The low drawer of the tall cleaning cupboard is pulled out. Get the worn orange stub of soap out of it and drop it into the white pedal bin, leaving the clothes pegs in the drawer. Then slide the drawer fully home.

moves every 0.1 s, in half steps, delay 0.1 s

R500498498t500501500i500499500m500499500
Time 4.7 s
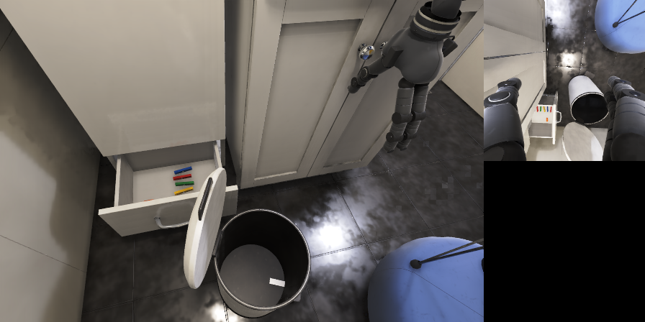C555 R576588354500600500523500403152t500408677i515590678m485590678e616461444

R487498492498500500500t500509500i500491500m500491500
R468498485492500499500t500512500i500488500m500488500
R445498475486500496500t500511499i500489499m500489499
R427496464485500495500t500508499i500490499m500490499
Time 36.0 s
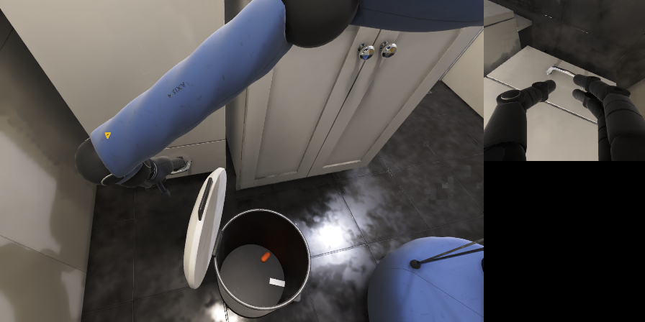C555 R446666357503585553413528460035t500470677i515528678m485528678e525530346

R512480453t500476500i500524500m500524500
R509486469t500474500i500527500m500527500
R507492483t500474500i500528500m500528500
Rt500475500i500528500m500525500
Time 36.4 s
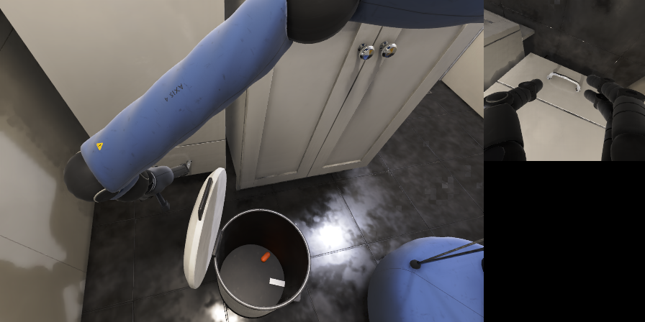C555 R447664349503585553413528460096t500440677i515558678m485558679e524528344

Rt500473500i500525500m500522500
Rt500478500i500518500m500524499
hold
Rt500496500i500508499
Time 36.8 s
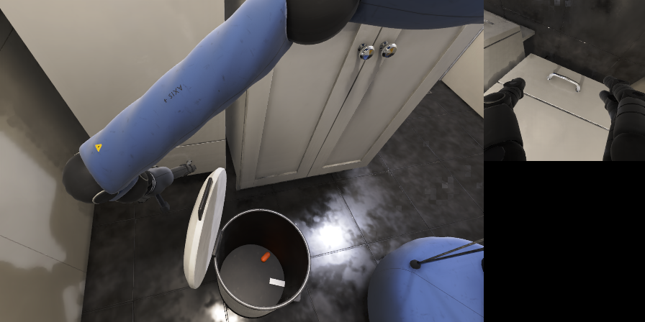C555 R447664349504585553413529460152t500411677i515585678m485588678e524528344

R502496498t500495499
Rt500497500i500504500
hold
hold
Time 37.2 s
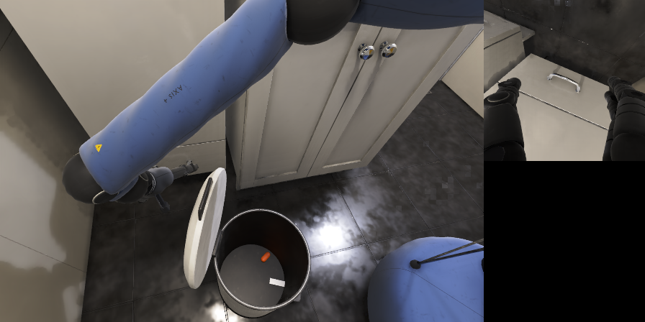C555 R447664349504585553413529460152t500407677i515591678m485591678e524528344

Rt500501500
hold
hold
hold
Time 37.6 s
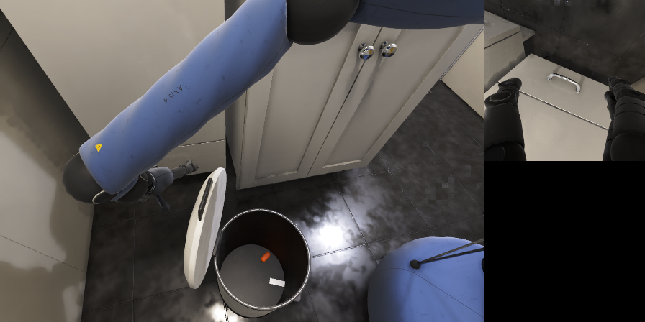C555 R447664349504585553413529460152t500408677i515591678m485591678e524528344

hold
hold
hold
hold
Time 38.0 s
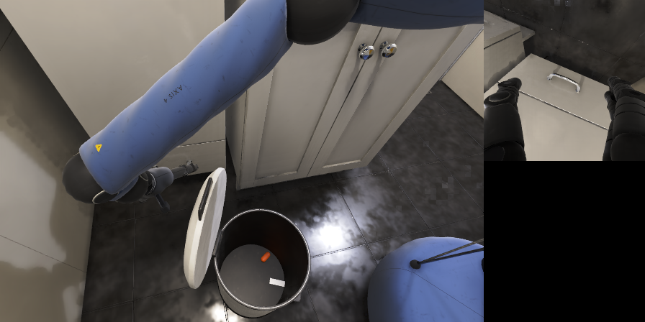C555 R447664349504585553413529460152t500408677i515591678m485591678e524528344

done
